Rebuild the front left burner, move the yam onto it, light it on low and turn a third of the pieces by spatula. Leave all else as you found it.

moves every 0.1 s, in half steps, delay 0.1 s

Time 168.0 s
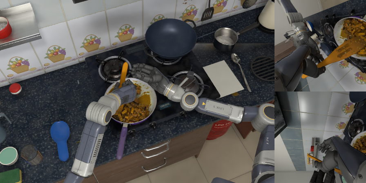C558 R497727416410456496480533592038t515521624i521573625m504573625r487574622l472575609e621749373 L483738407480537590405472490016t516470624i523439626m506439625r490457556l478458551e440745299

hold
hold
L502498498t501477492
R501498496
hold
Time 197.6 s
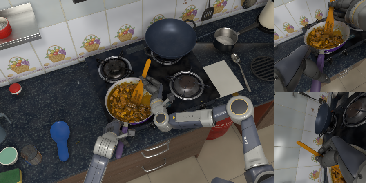C558 R503764433428484567556544570000t517537624i520551626m508550626r488549621l473550609e593734374 L481792377536593510527499404088t517505625i521403627m506400626r491460563l479461557e440774280

R484484472 Lt498501500i502497499
R484482472m501489494l500498499
R484480474 Lr500500501l501500501
R489480479i499478489l502495498 Lt498499500
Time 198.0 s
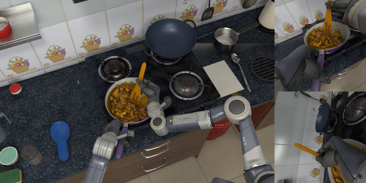C558 R499761427428484567556543571000t515537624i520550625m506551626r488552622l472553610e589732373 L482791377536593510527499404090t517506625i521403626m506400626r490460563l479461557e440775280

R504490501m498490494r501492496 Lt498498500
R521506521
R526520529 Lt498500500r500500499l500500499
R521528521m502489494r501494497l502497499
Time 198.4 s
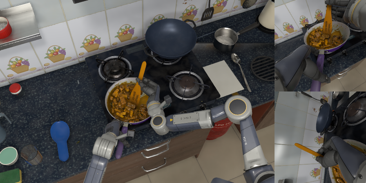C558 R501761430428484567556543571000t515537624i520551626m503551626r488551621l473551609e591732373 L482791377536593510527499404088t517504625i521403626m506400626r490460564l479461558e440775280

R506518501 Lt498501500
R492504483 Lm500499500r500500501l500500501
R484494472e481496496
R482492470m499491495r500496498l500499499e477492495 Lt499498501m501500500
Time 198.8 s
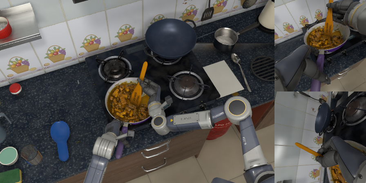C558 R501764430428483567556544571000t516537624i520551626m506551626r488550621l474550609e591734374 L482791377536593510527499404090t516507625i521402626m506400626r490460563l478461557e440775280

R480488470 Lt499497501i503499500m500501500r500499499l501499499
R478486471 Lt499496501m500502500r500499498
R480484470 Ll500499498
R487484476i498480490m499489494r501492496l501494498 Lr500500498
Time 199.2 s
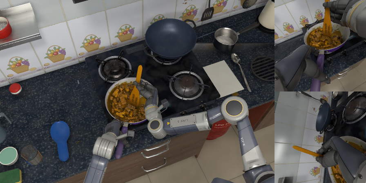C558 R497761425428484567556543571000t514536624i520549625m505551626r487553622l473556610e587732373 L482791377536593510527499404088t516505625i521403626m506401626r490459563l479460557e440775280

R502492498 Ll500500499
R516506518t505539479i498482491l502492497 Lt498500500i503498500m500499500
R524522527 Lr500500501
R521530521 Ll501500501
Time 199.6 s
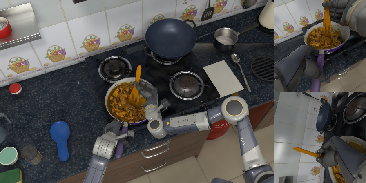C558 R498761426428484567556543571000t513535624i522549625m501551626r487553621l473554610e587732373 L482791377536593510527499404088t517504625i521402627m506401626r490459561l478460555e440775280

R506522499t505539479i497481490m504489494l501497499 L504498499t498499500
R489512479 Lt499496501i503500500m500501500r500500499l501500500
R480504468i497479489r501495498 Lm500502500r500499498l500500498
R478500467m498491495
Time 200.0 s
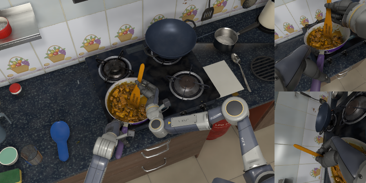C558 R498762427428482568556543571000t516536624i522550625m508550626r488551621l475553609e588734373 L482791377536593510528500404087t517504626i521403627m506401626r490459562l479460556e440775280

R479498466 Lt498498500r500499498
R480496468t503539479i498481491r501493497 Lt498499500i503499500m500499500r500500499
R480492468 Lt498501500
R482486470i498482491m500489494r502490495l500492497 Lt498502499i503497499m500498500r500501501l500500501
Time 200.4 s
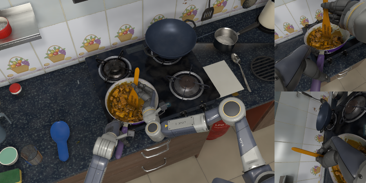C558 R495760422428483567556542571000t514535624i521549625m505551626r487554622l474558610e585733372 L482791377536593510528500404085t517502626i521403627m506402626r490458560l479460554e440775280

R494476487 Lt498502499r500501502l500500502
R509468505 Lt498499500i503498499
R518460518t505539479r501493497l500496499 Lt498500500
R523452525 Lt498501500i502497500r500500501
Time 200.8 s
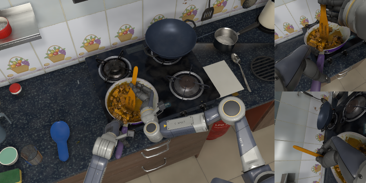C558 R493756420428484567556543571000t515536624i521549625m506551626r488552621l473553609e584731372 L481791377536593510527500404087t517504625i521403626m506401626r490459562l478460556e440775280

R530456532498502502500
R539464539498508502500i497478489r500496498l500499500 Lm500499500r500500501l501501501
R549480548498514502500e524488501 Lt499498500i502499499m500500499r500500501
R557494553496518502500e518494502 Lt499493501i502501500m500503500r500500499l501500500
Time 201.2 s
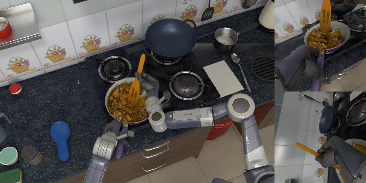C558 R500747428431483570558545568000t516537624i521551626m506551626r488550621l474550608e590726372 L481791377536593510527500404090t517506625i521402627m506400626r490459563l479461557e440775280

R562502555496520502500 Lt499492501i502502500m500504500r500500497l500500498
R561504551496520502500 Lt498496501i502500500m500502501
R552504542496516502500 Lt498500500i502499500m500499500l500500498
R540502531496512502500 Lt498502500i502498500m500498500r499499499l500499499
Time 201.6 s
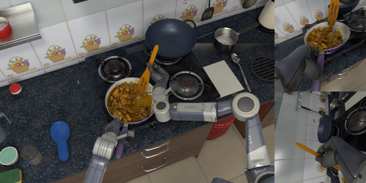C558 R513748440442485580566547558000t516537624i522551626m506551626r488550621l474550608e595726373 L482791377536593510527500404084t517502626i521403626m506403626r490459560l479461555e440775280

R524502517498508502500 Lt498502500m500498500r500499500
Lt498502499i503498499r500500501l500500501
Lm500498500r500500502l501500502
R502498498 Lt498498500m500500499
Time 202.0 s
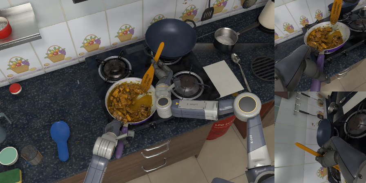C558 R517748444445485582568549554000t516537624i522551626m506551626r488550621l474550608e596726373 L482791377536593510527500404087t517504625i521403626m506401626r490459560l478460555e440775280

R499498494502498500500t503537480l501499500 Lt498500500
R486492474508486497500t503535482i497479490 Lt498501500m500499500r500500501
R471488451514474496500t503533483i497480490r500497499 Li502497500l500501501
R466484438518470496500t502533484i497480491m499491495 Lr500501501
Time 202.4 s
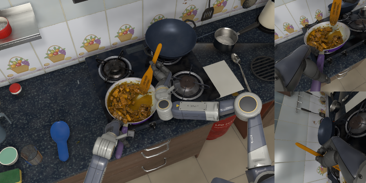C558 R514747440439483578565546561000t516537624i522551626m506551626r488550621l474550609e597726373 L481791377536593510527500404089t516506625i521403626m506400625r490459562l479460556e440775280

R465484434520468495500t502532484i497481491 Lt499500500r500501501
R465488436520468495500t502531485 Lr500500501l500500501
R468488438518468496500e505484495 Lt499499500m500501500
R467488434518468496500e503486496 Lt499497500i503499499
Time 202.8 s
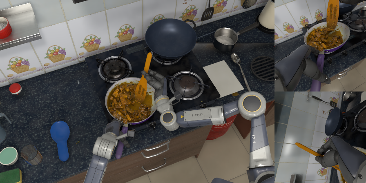C558 R505745425422476558549534580000t517537624i522551626m506550626r488550621l474550609e600724373 L482791377536593510527500404090t517506625i521402626m506399625r490460563l479461557e440775280

R467488432520468495500r501497499l501500500 Lr500500499l500500499
R467490432520468495500t502530486m499492496 Lt498499500
R469492433518470496500 Lt498501500i502497500
R476504441516474496500l498501500 Lt498502500
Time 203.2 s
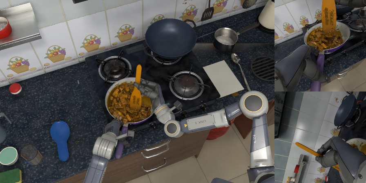C558 R496742410410472534530520593000t517537624i522551626m504550626r488550621l475550609e601721372 L482791377536593510527500404087t517504625i521403626m506400625r490459563l478461557e440775280

R482516452512480496500 Lr500500501
R492524473506488497500 Ll501500501
R501526492 Lm500499500
R504528499 Lt499498500m500501500
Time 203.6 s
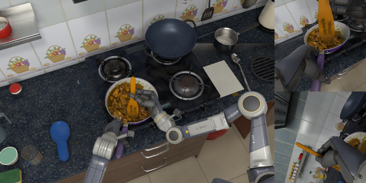C558 R493746401406473521518513598000t516536624i522551626m504550626r488550621l473551609e600723372 L482791377536593510527500404090t516507625i521402626m506400625r490459563l479461557e440775280

R504530499 Lt499497500i502499499
R503532506 Lr500500499l500500499
R504532516496500501500 Lt498500500
R503530522492500501500 Li502497500m500499500
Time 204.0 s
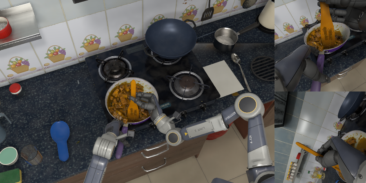C558 R493753402406473521518513597000t517537624i522551626m504550626r488549621l473551609e599727373 L482791377536593510527500404087t517504625i521403626m506401625r490459563l479461557e440775280

R502528528492500501500 Lt498501500
R501524536490500499500 Lt498501500r500500501l500500501
R502520544488500500500
R507514554486500500500
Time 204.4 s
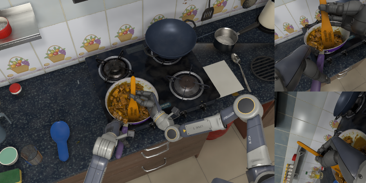C558 R492759410406474523518520596000t517537624i522552626m504549625r489548620l473551609e599731374 L482791377536593510527500404090t516506625i521402626m506400625r490460563l479461557e440775280

R512510559484500500500 Lt499499500
R514506563484500500500 Lt499497501
R514506561486500500500 Li502499500m500501500r500500499l500500499
R514506561486502500500 Lt499498500
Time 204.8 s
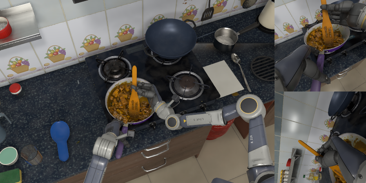C558 R494762423406477526518532593000t518537624i522552626m504549625r489547620l473551609e602732374 L482791377536593510527500404090t516506625i521402626m506400625r490459564l479461558e440775280

R516508558486502500500
R515504551 Lt499498500r500500499l501499499
R513496541498500500500 Lt498500500
R511484523t499530486m501495497 Lt498501500m500499500
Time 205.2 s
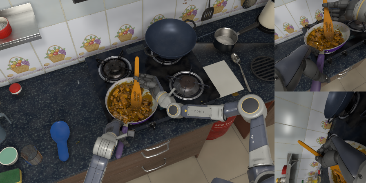C558 R496763435406479528518539590000t518537624i522552626m504549625r489547620l473551609e604733375 L482791377536593510527500404087t517504625i521402626m506401625r490459562l479460556e440775280

R509470509 Li502498499
R506454503 Lt498501500r500500501l500501501
R506446503
R508442503m500493496r500497498 Lr500500502
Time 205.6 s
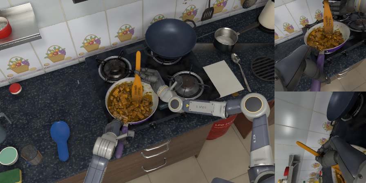C558 R497756438406479528518539590000t517537624i522552626m504550626r488549621l473551609e605729374 L482791377536593510527500404090t516506625i521402626m506400625r490460563l479460556e440775280

R511444505500504500500e496448486 Lt499500500l500500501
R519456510498514500500e486454488
R526474513498524500500e485472492
R530490514496530501500e486492498 Lt499499500
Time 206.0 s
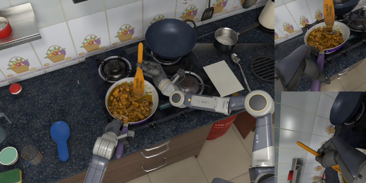C558 R500746440409479535524540588000t517537624i522552626m504550625r488548620l473551609e605719371 L482791377536593510527500404091t516507625i521401626m506400625r490460564l479461558e440775280

R530498512496530501500e484500500
R525502509498526500500e486512504
R521502505498520500500e493520507
R512502502498512502500t499530486e497516504
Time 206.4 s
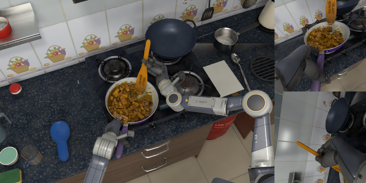C558 R506746444418480553542541581000t517537624i522552626m504550625r488548620l473551609e602718371 L482791377536593510527500404090t517506625i521402626m506400625r490460564l479461558e440775280

R506498499e496508502
hold
Lt498501500l500500501
R499498492 Lm500499500
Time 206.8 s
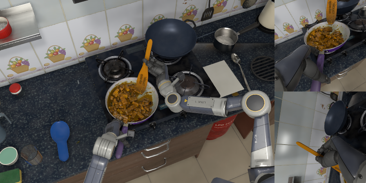C558 R507746444420480556544542579000t517537624i522552626m504550625r488549620l473551609e602720372 L482791377536593510527500404090t516506625i521402626m506400625r490460564l479461558e440775280

R483494464506494499500 L501498494500496500500
R465488430512488496500 L500500488502492500500t499499500
R456486411514488498500 L497500476502494500500t499498500i502499500
R454486407516488498500t498529486m501494497r501496498 L493500463500498500500m500501500l501500499
